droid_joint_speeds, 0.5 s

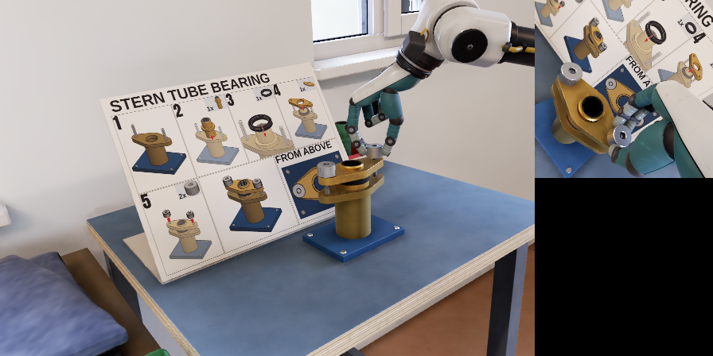R joints -12 39 124 19 -73 35, 390 -364 148, 0 1 -100, 97 -22 0, 20, tips 14 29 124, 24 63 125, 7 64 125, -10 43 56, -22 42 51. Torso joints 457. Base. Camera 291 392 383, 34 -88 -34, -94 -33 -9

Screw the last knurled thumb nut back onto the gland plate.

[0.21, -0.49, -0.08, -0.64, -0.42, 0.28, 0.95, 0.000, 0.000, 0.000, 0.000, -0.003, -0.002, 0.000, 0.000, 0.000, 0.000, 0.000, 0.000, 0.000, 0.000, 0.000, 0.000, 0.000, 0.000, 0.000]
